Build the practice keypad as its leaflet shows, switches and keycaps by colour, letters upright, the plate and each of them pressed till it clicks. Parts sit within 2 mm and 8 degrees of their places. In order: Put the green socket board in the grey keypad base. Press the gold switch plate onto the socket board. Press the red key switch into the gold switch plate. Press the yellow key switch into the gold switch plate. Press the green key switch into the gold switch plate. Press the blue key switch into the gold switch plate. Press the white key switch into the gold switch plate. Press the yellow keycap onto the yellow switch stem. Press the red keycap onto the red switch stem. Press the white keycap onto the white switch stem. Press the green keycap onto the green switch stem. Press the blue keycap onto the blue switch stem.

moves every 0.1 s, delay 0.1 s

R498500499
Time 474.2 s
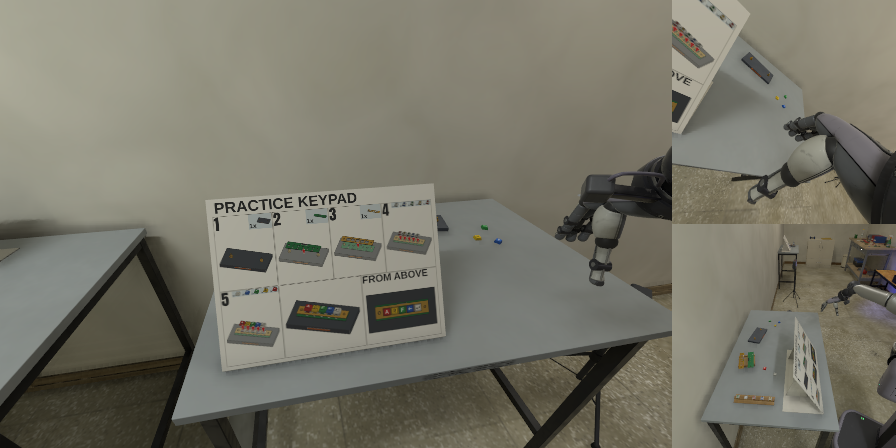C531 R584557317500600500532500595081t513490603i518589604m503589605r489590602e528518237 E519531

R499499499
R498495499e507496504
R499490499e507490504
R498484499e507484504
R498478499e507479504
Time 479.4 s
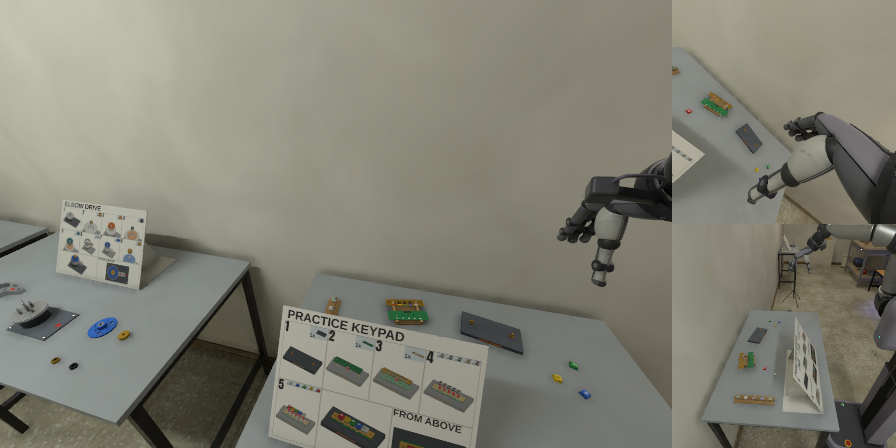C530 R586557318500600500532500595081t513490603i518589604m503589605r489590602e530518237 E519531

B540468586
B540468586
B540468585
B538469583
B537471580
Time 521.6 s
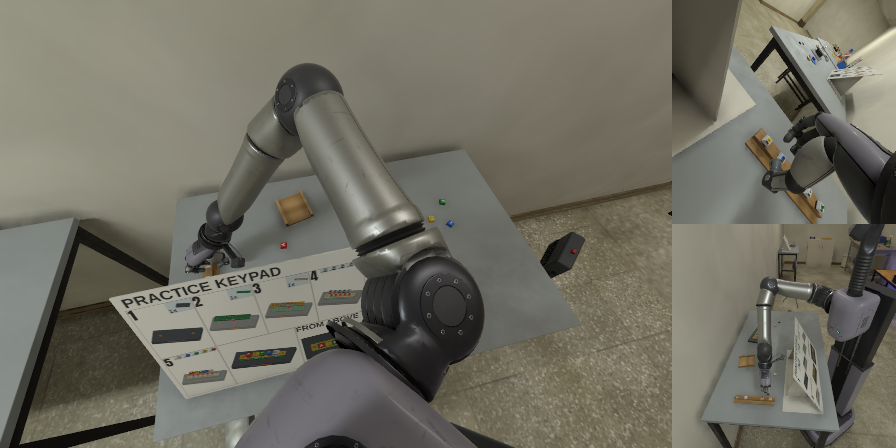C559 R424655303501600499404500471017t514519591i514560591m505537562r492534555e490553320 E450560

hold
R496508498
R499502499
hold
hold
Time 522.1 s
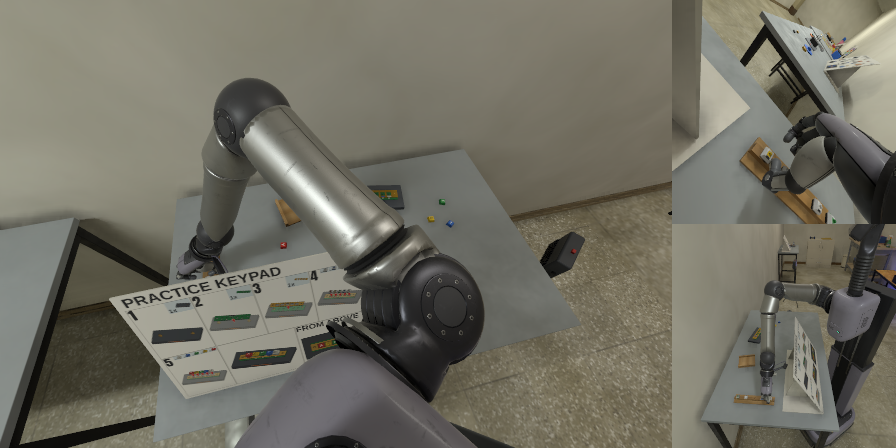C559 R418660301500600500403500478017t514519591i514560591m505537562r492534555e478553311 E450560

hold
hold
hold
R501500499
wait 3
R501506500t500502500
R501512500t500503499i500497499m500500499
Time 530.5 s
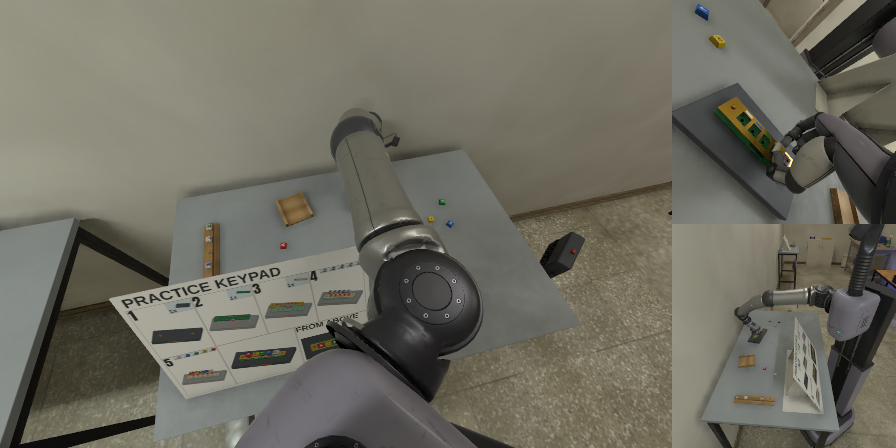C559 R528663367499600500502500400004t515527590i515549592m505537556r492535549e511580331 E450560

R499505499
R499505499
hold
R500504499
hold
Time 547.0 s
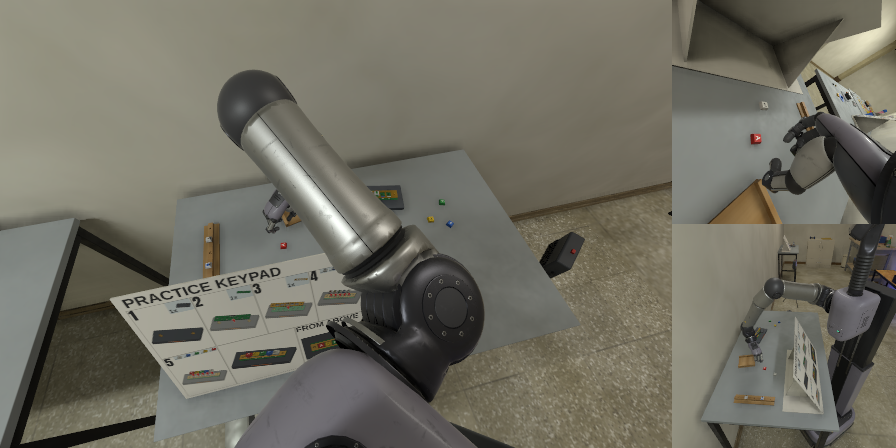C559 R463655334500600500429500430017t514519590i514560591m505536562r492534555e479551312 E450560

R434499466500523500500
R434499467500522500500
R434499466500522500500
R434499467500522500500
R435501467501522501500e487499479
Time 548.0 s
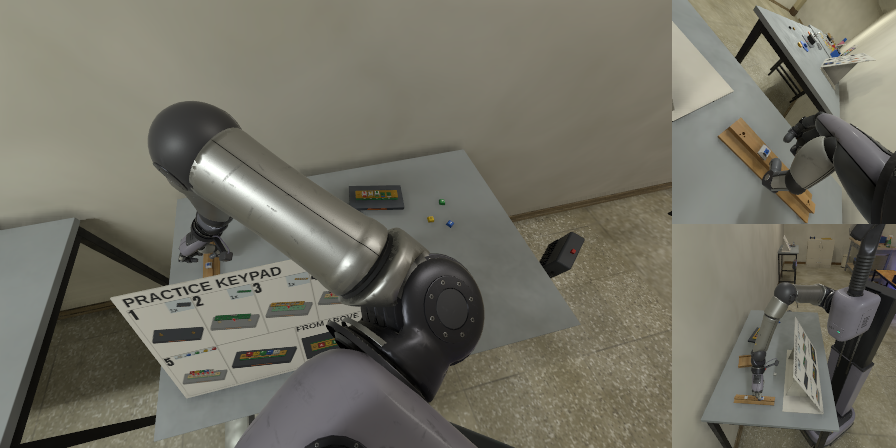C559 R417659311500600500403500477017t514519590i514560591m505536562r492534555e467550297 E450560

hold
hold
hold
R503489500t500501500i500499500
R508480503500498500500t500504500i500496499m500500499
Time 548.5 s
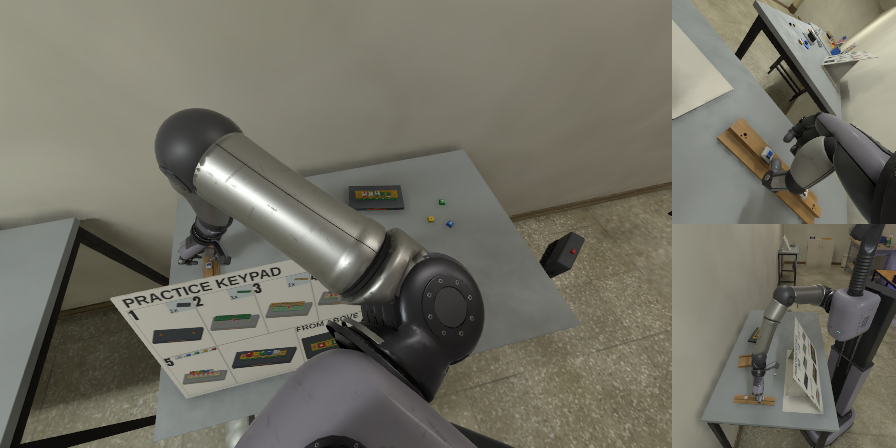C559 R416661311500600500403500478017t514519590i514560591m505536562r492534555e467552298 E450560

R524478511500492500500t500501500i500499500m500500501
R541483519500486500500t500504499i500496499m500500499r500500499
R556491526500481500500t500501501i500499501m500500501r500500501
R562496529500479500500t500501500i500497500m499500500r499500500
R565499530500479500500t500500501i500500501m500500501r500500501
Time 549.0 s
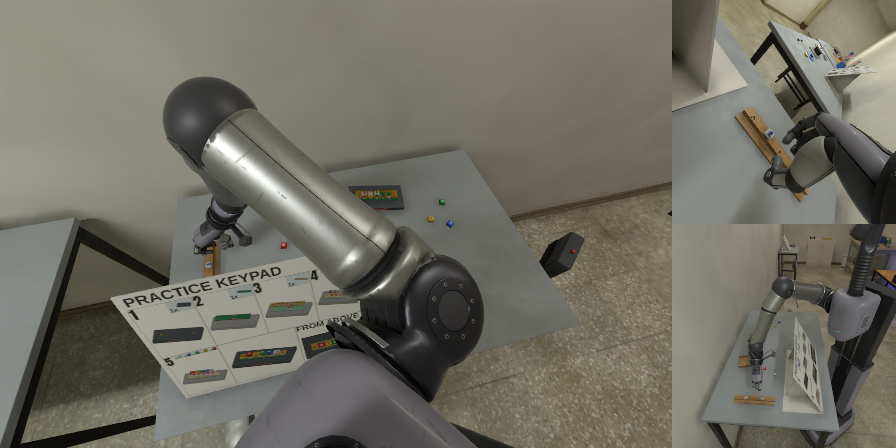C559 R429655317500600500407500463011t514523590i514556591m505536562r492534555e471546301 E450560

R565499530500479500500
R565499530500478499500
R565499529500478499500
R565499530500478499500
R565500530500478499500e522510523
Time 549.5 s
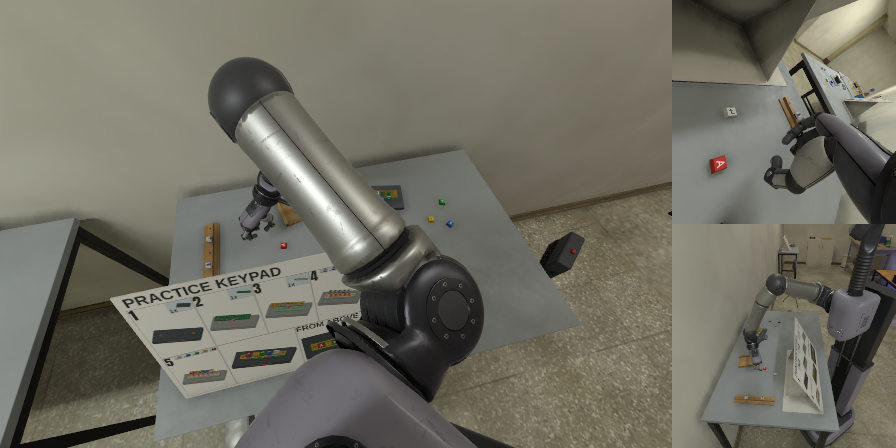C559 R455654330499600501422500437011t514523591i514556592m505536562r492534556e479546310 E450560

R565500530500478499500e523512523
R564500530500478499500
R564499530500479499500
R564499530500479500500
R565499530500479500500
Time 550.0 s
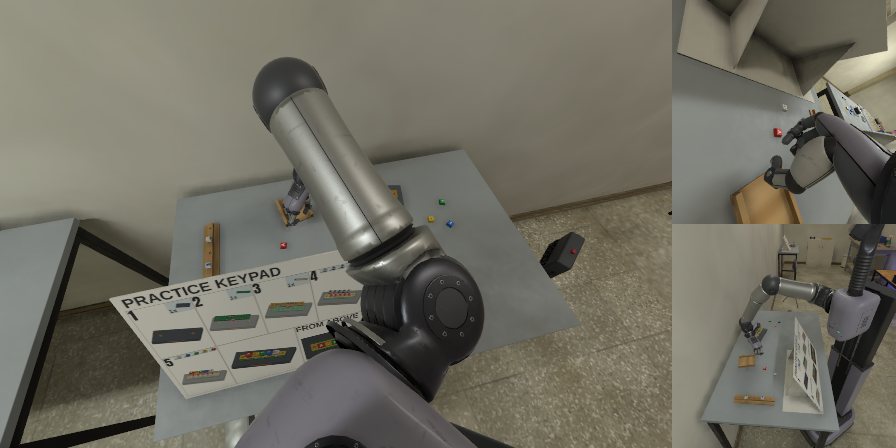C559 R480654342500600500444500417011t514523591i514556592m505536563r492534556e488551319 E450560

R565499530500478500500
R565499530500478499500e527520518
R564499530500478499500
R565499530500478499500e525525514
R564500529501479499500e522529513
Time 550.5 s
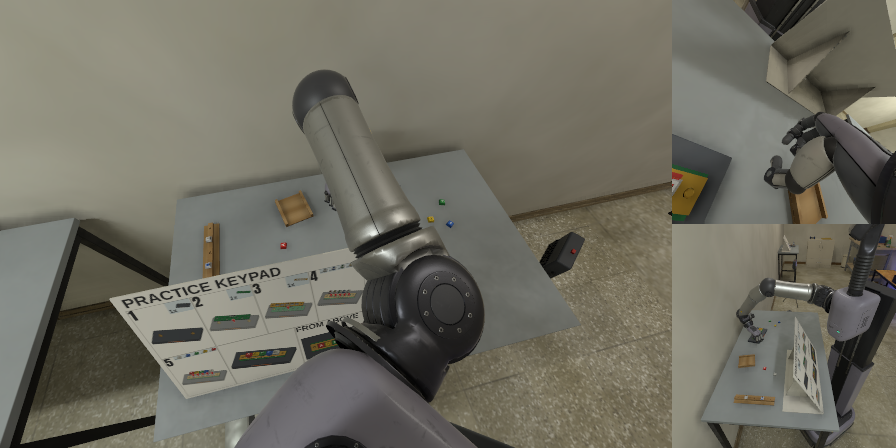C559 R506654355499600500472500404011t514523591i514556592m505536563r492534556e498559326 E450560

R564500529501479500500e521532510
R560502528501480500500e523536510
R547509522500484500500
R532516515500489499500
R517515507500494499500
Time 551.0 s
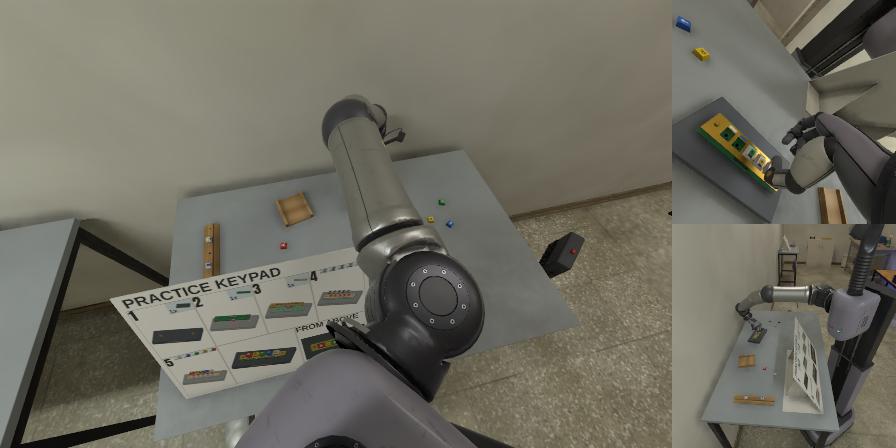C559 R530656366499600500498500400011t514523591i514556592m505536563r492534556e507572330 E450560

hold
R502503500501499500500
hold
hold
hold
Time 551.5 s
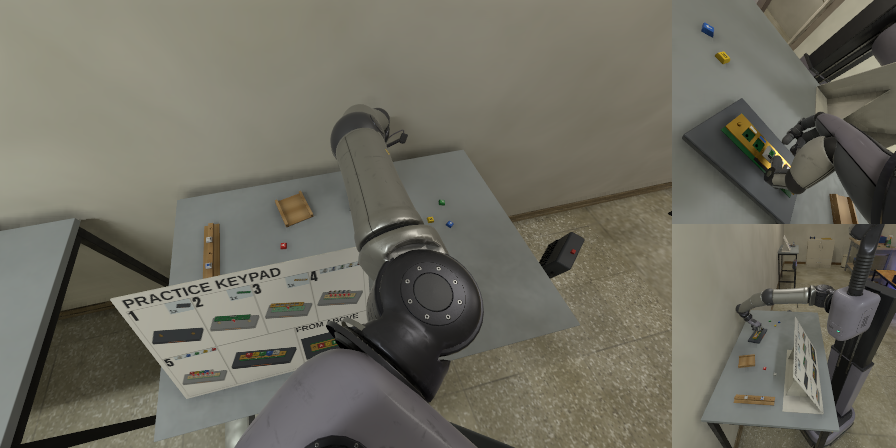C559 R533660367500600500502500400011t514523591i514556592m505536563r492534556e511578331 E450560

R500503499
R499508499
R499511499
R499511499
hold
hold
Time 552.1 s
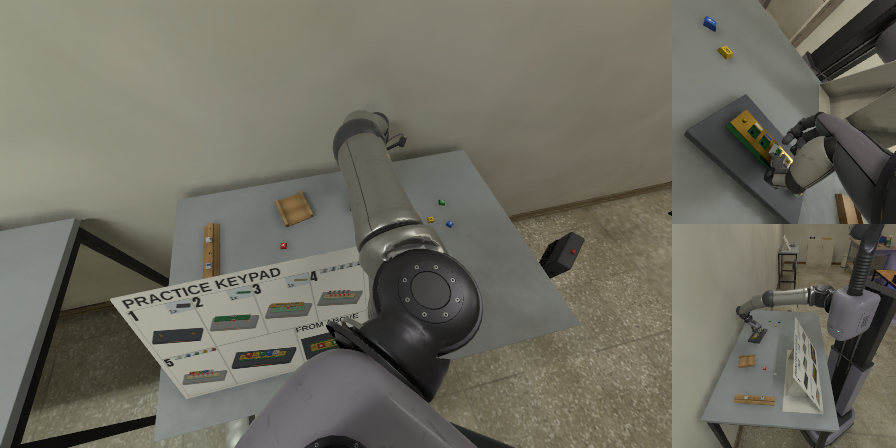C559 R533663367500600500502500400011t514523591i514556592m505536563r492534556e512581331 E450560

hold
hold
R500500499500499500500t500504500i500495500
Rt500505500
Ri500495500
Ri501495500
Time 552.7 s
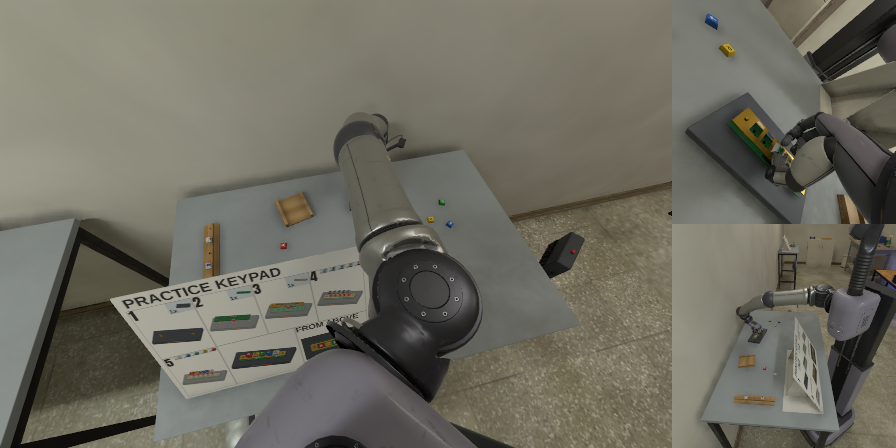C559 R532664367500600500503500400006t514526591i515552592m505536563r492534556e512582331 E450560

Rt500497500i501495500
Rt500497499i501494499
Rt500500499i500498499
R500499499t501504498i501497497m500500498r500500498
Rm500500497
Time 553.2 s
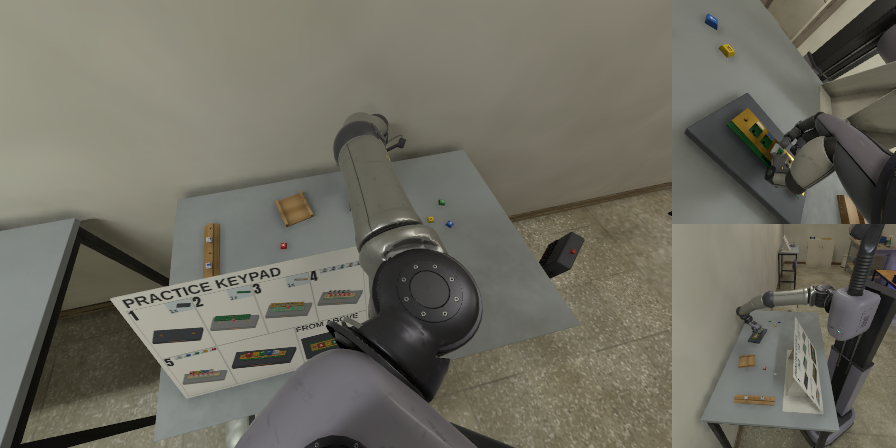C559 R533664367500600500503500400006t514524591i515548592m505536562r492534556e512582331 E450560

Rt501505499i501496498r500500497
Rm500500497
R500501499i500495498m500500497r500500498
R500502499t500504498r500500498
R500503499m500500497r500500498
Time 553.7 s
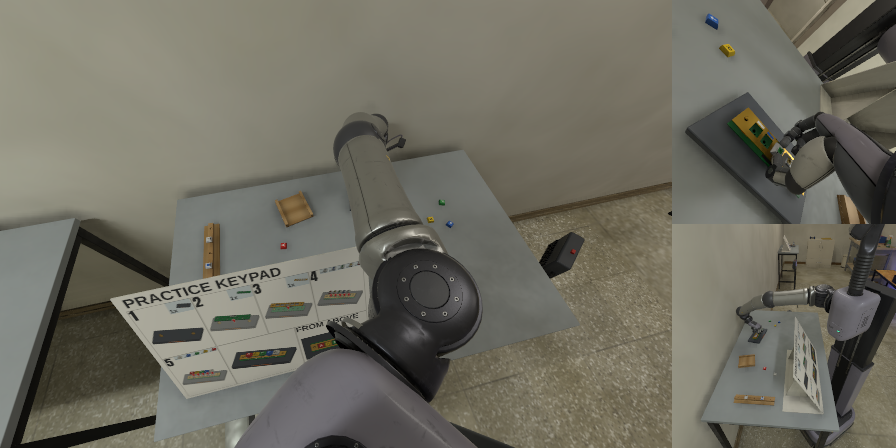C559 R533664368500600500503500400005t514525591i515549592m506537558r492534552e512582331 E450560

R500503499
R500504499r500501498
R500504499
hold
R500504499
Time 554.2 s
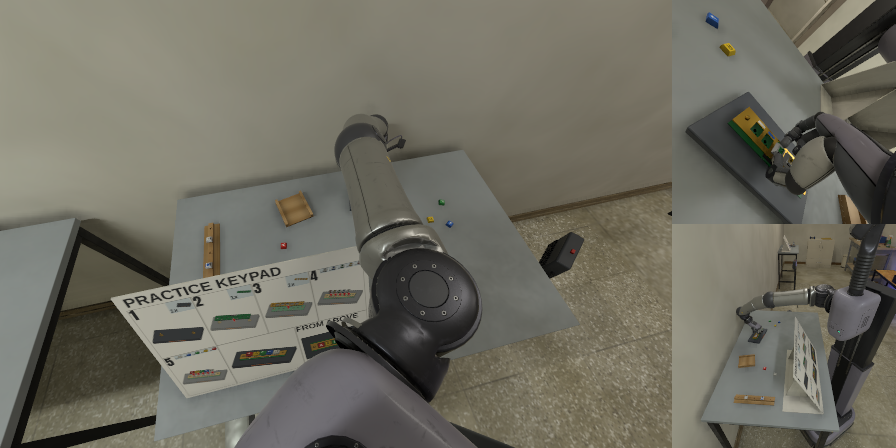C559 R533665368500600500503500400005t514525590i515549591m506536555r492535549e512583331 E450560

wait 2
R500503499t500502499i500498499
R500502499t499500500i500499500
R500501499t500498500i500501500
R500500499t500497500i500503500
R500498499t499495500i499505500
R500495499t499492501i498511501m500500502r500500502
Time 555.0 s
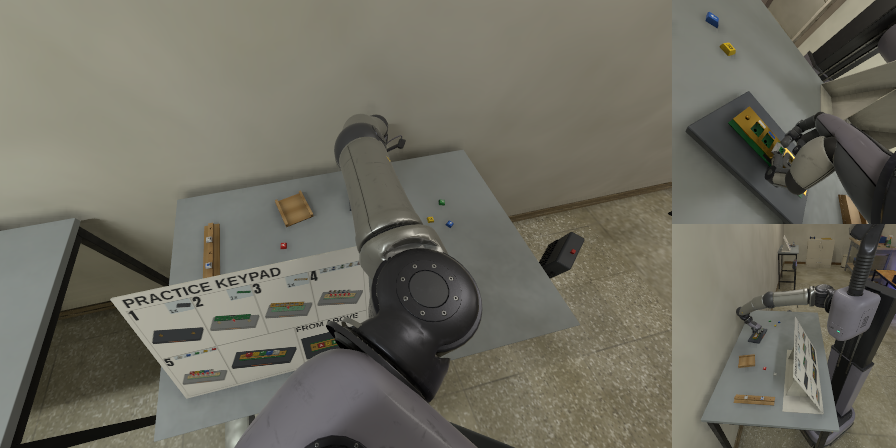C559 R533665368500600500503500400007t514524590i515550591m506536555r492535549e512583331 E450560

R500485498t499492501i498511501m500500504r500499504
R496475497500501500500t500498500i499507500m500500505r500499504
R481471490500506500500i500501500m500500504r500499504
R465474482500512500500m500500503
R448482474500517500500t500501500e467462490
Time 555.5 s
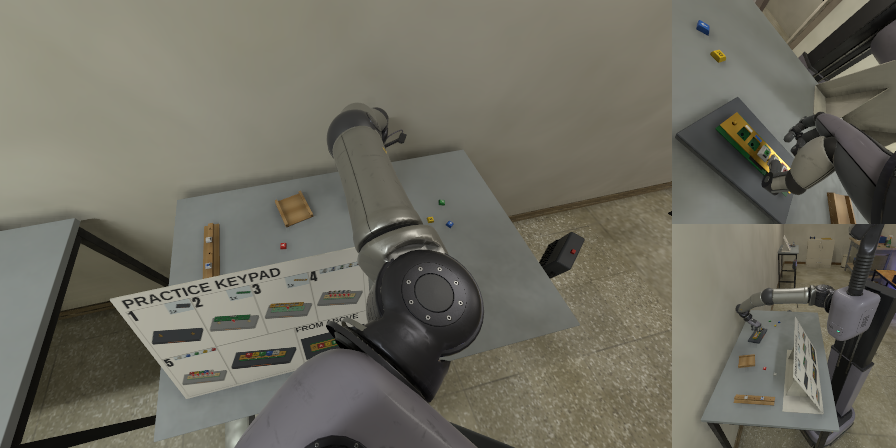C559 R530658366500600500500500400018t514518590i514561591m506536561r492534554e509577331 E450560

R440490469500520500500r500500501
R435495467500522500500
R434498466499523500500m500500501
R434498466499523500500
R434499466499523500500
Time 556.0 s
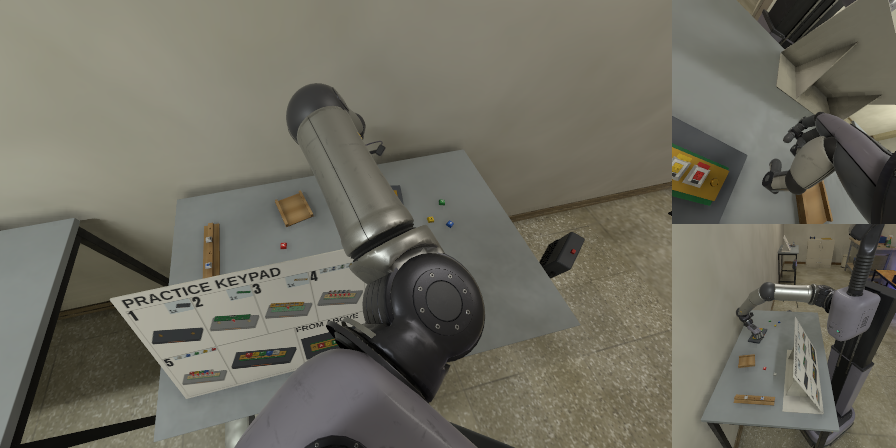C559 R506655354500600500472500404017t514519590i514560591m506536562r492534555e495563326 E450560

R434499466500522500500
R434499467500522500500e476480479
R434499467500522500500
R434499467500523501500
R434499466500523501500
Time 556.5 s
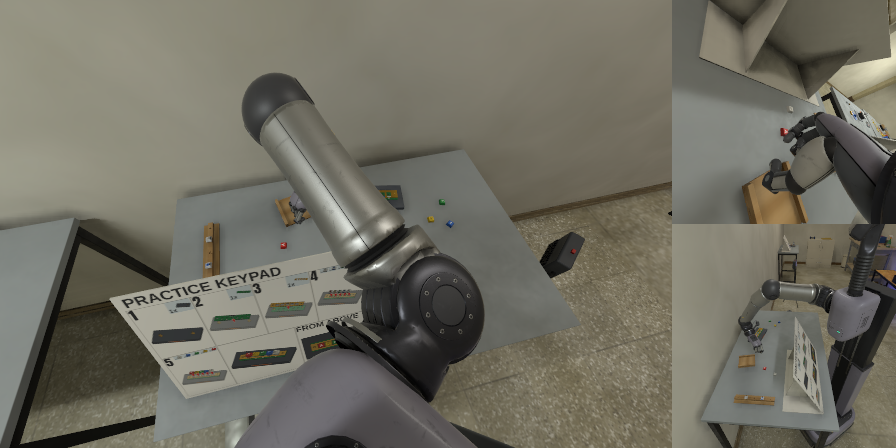C559 R479654342501600500444501417017t514519590i514560591m506536563r492534555e484555317 E450560

R434499466500522501500
R434499466500522500500
R434499466500522500500
R434499466500523500500
R434498466500523501500
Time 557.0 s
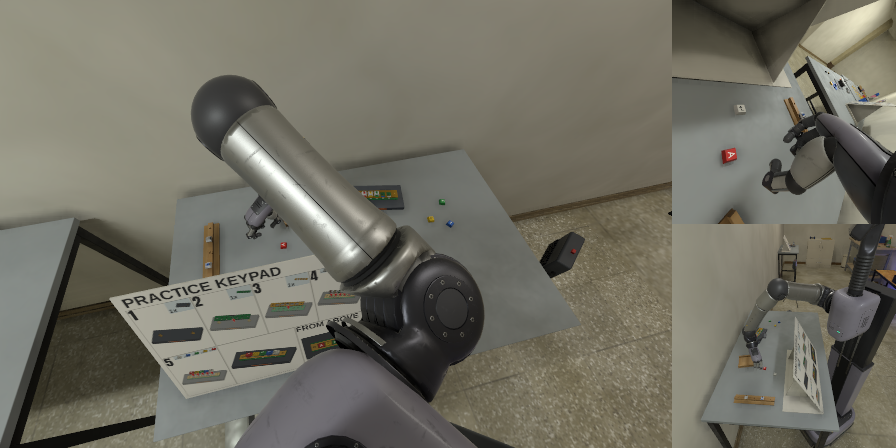C559 R453654329501600500421501439017t514519590i514560591m506536563r492534555e475549306 E450560

R434499466500523501500
R435499466500522501500e487496479
R435501467500522501500e492497486
R439504469500521500500e496501495
R453513476500516500500e495511500
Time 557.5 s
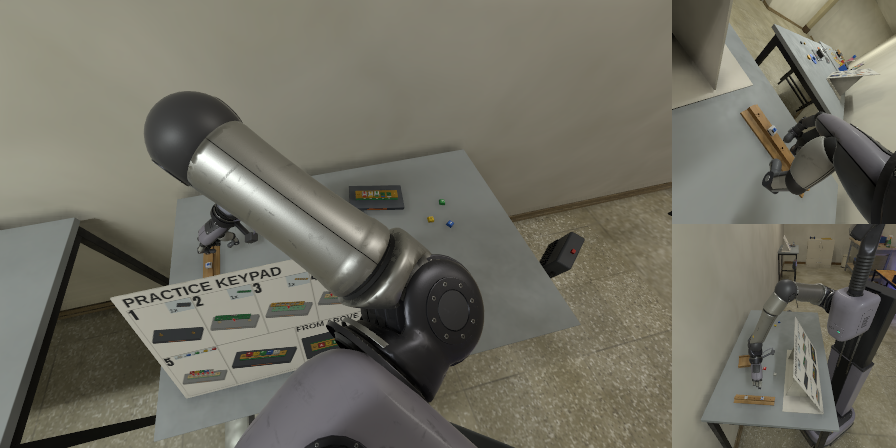C559 R426655316500600500406500466017t514519590i514560591m506536563r492534555e468547296 E450560

R470520484500510500500
R486518492500505501500
hold
hold
R500500499
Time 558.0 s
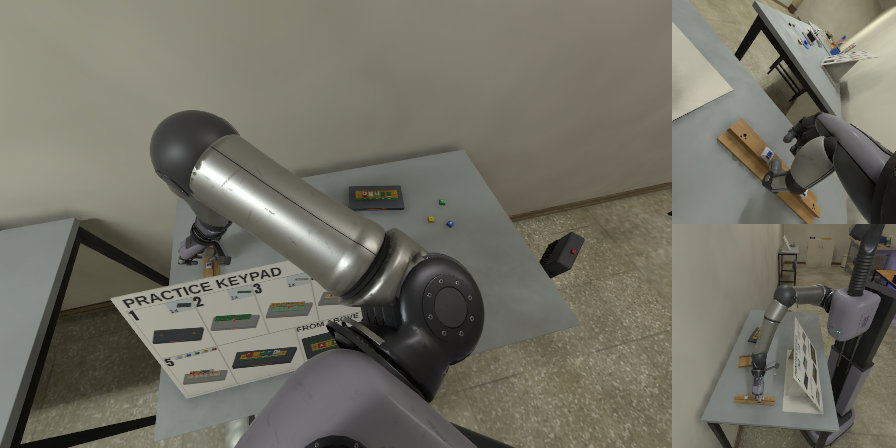C559 R416661311500600500402500478017t514519590i514560591m506536563r492534555e466552296 E450560

hold
hold
R500506500t500502500i500499500
R500511499500499500500t501503499i501497499m500500499
R500515499t501503500i501497500m499500500
R500514499t500502500i500498500
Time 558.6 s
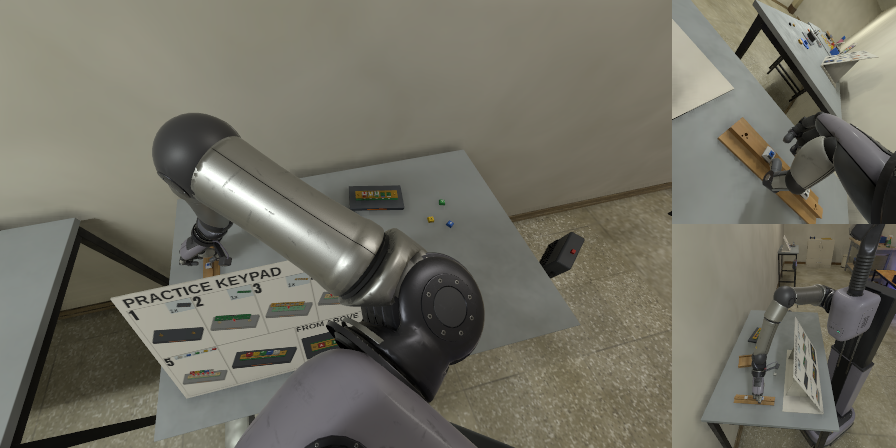C559 R416662311500600500402500478015t514520590i514559591m506536562r492534555e466554297 E450560

R500510499t500505499i500495499m500500498r500500498
Rt500499500i500499500m501500500r499500500
Rt500503499i500496499m500500499r500500499
Rt500499501i500501501m500500501r500500501
Rt500502500i500497500
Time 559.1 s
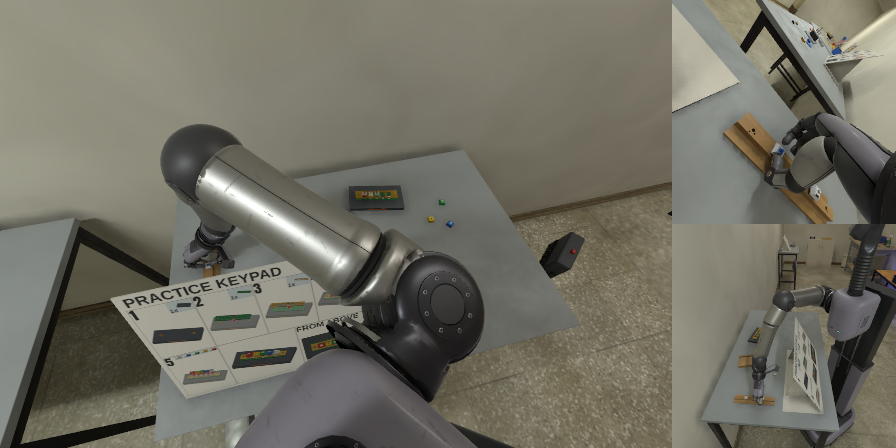C559 R416666311500600500403500477009t514523590i515554591m505536561r492534554e465557298 E450560

Rt500499501i500502501r500500501
Rt500504500i500495500
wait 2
Rt501503500i501495500
Rt500499499i500499499
Rt501501498i501497498m500500498r500500498
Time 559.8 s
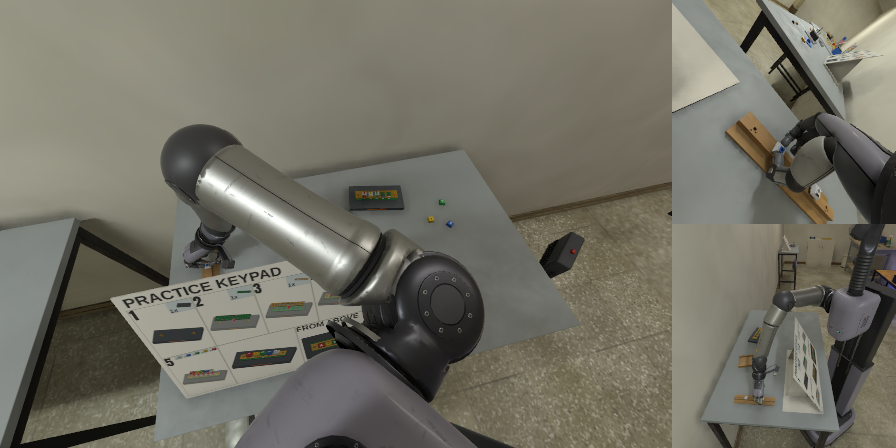C559 R416666311500600500403500477005t514526591i515551592m505536562r492534555e465557298 E450560

Rm500500497
Rt500503499r500500497
Ri500497499m500500497
Rr500500498
Rm500500498r500501498
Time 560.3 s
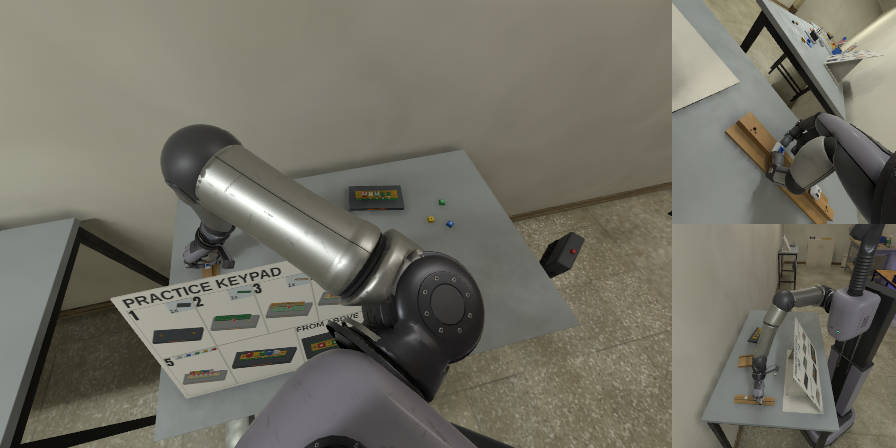C559 R416666311500600500403500477005t514526590i515550591m505536559r492534552e465557298 E450560

Rm500501498
hold
R501496500
R501491500
R501479500
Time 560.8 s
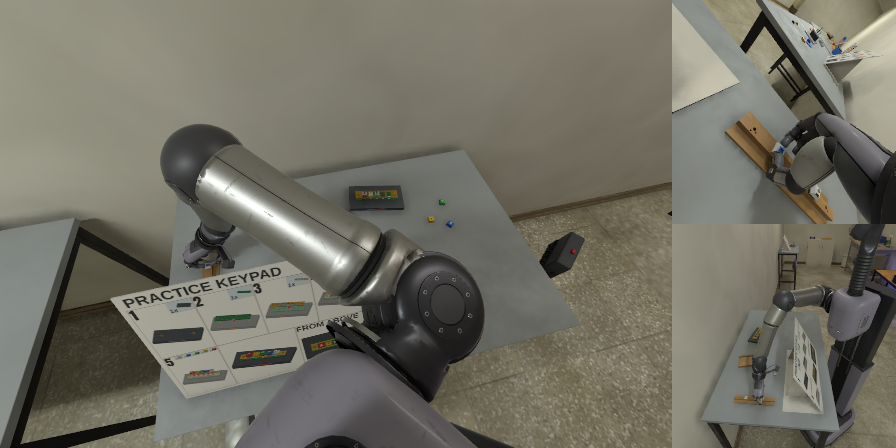C559 R416666311500600500403500477005t514526590i515550591m505537556r492535551e465557298 E450560

R505469501501498500500
R520467508500493500500
R540473517500487500500
R556483525500482500500
R565492530500480499500
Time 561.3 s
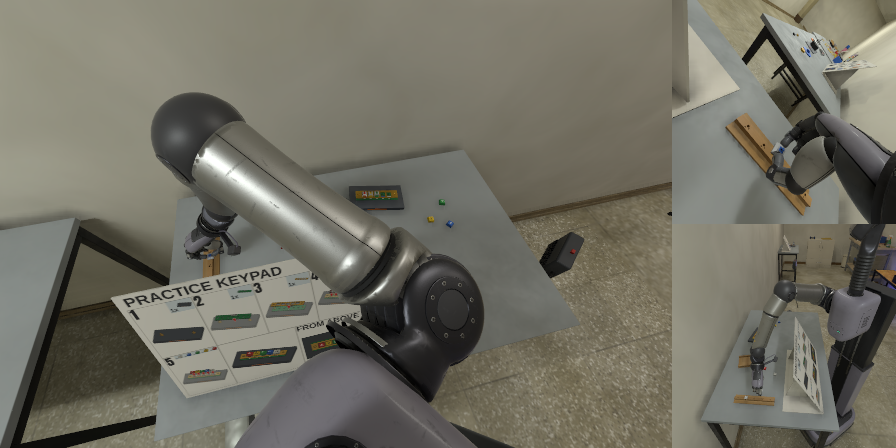C559 R423656314500600501405500469005t514526590i515550591m505537556r492535551e469548298 E450560

R568497531500478499500
R569499531500478499500
R569499531500478500500
R569499531499478499500e524506527
R569499531500478499500
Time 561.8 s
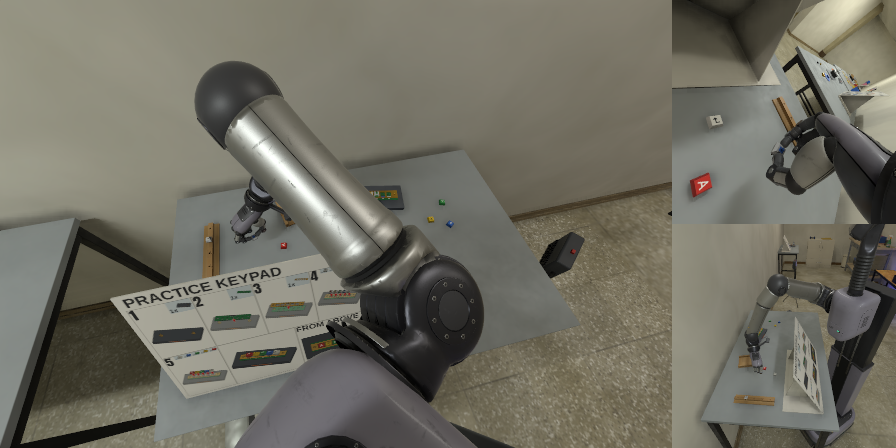C559 R450655327499600501418500442005t514526590i515550591m505537556r492535551e477546307 E450560

R570500531500478499500
R569500531500478499500
R569499531500478500500
R569499531500478499500
R569499531500478499500
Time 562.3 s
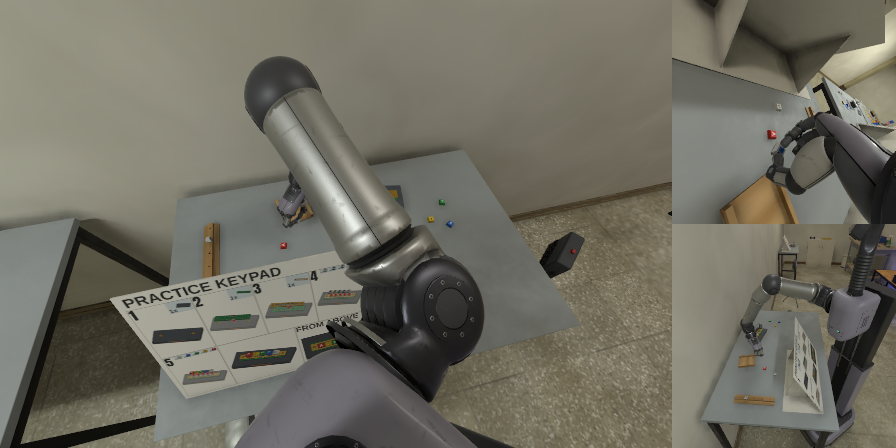C559 R478654340499600500440500420005t514526590i515550591m505537556r492535551e486550317 E450560

R569499531500478499500
R568499531500478500500e530519520
R569499530500478500500
R569499531500478499500
R569499531500478499500
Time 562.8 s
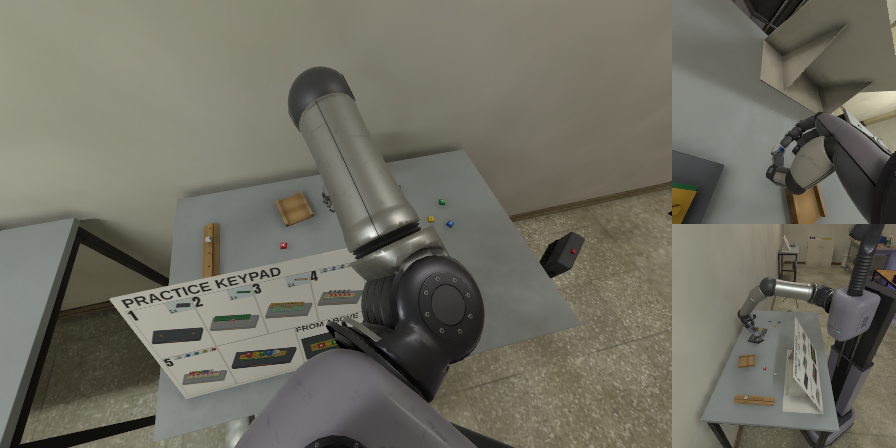C559 R505654353499600500467500406005t514526590i515550591m505537556r492535551e497557325 E450560

R568500531501478499500e525532513
R568502530501479500500e525538511
R564506528501480500500
R548514521500484500500
R530522513500490499500
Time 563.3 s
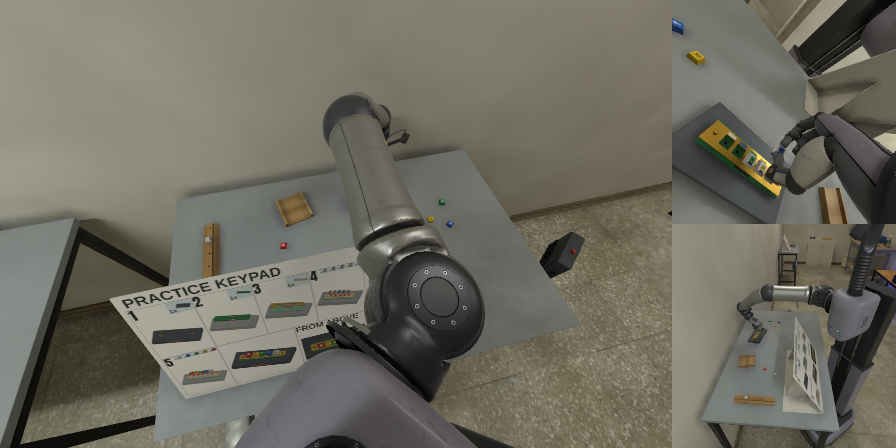C559 R532656365499600500495500400005t514526590i515550591m505537556r492535551e508570330 E450560

R514519505
R505512501
hold
R499500499501500500500
hold
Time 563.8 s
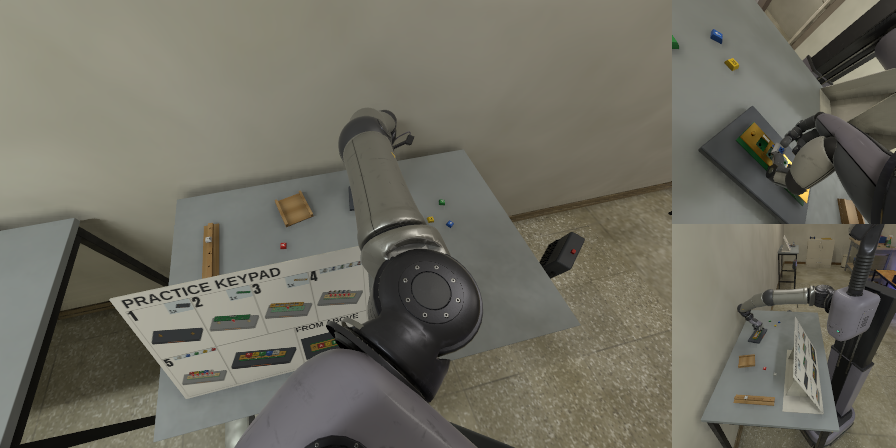C559 R537661367500600500502500400005t514526590i515550591m505537556r492535551e514580331 E450560

hold
R500499499
R500500499
R499502499501501499500
R499504499501501498500
R498506499
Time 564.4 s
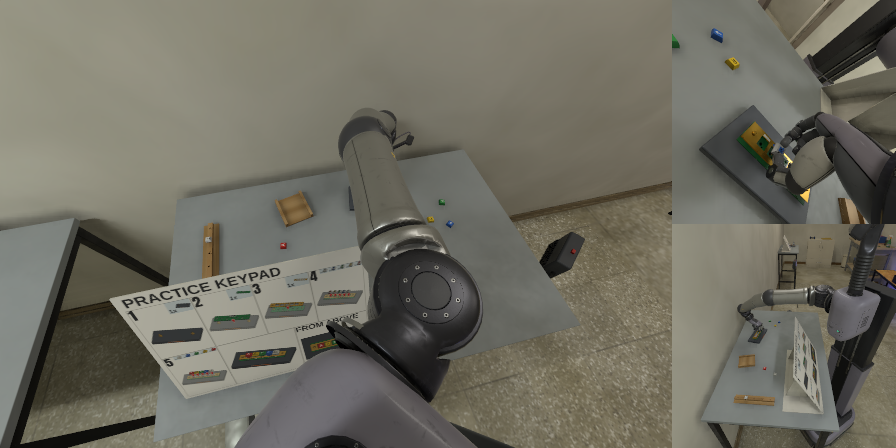C559 R537662368501600501501501400005t514526590i515550591m505537556r492535551e514580331 E450560

R499507499
R499506499
R500506498
R500506499
R499506499
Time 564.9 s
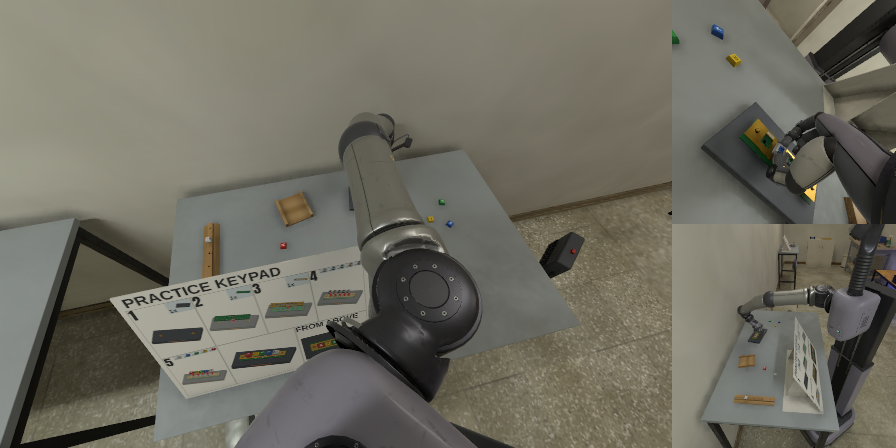C559 R537664368502600501501501400005t514526590i515549591m505537556r492535551e514582331 E450560

hold
hold
hold
R499499499
R499495499499500499500
R499495499498500493500
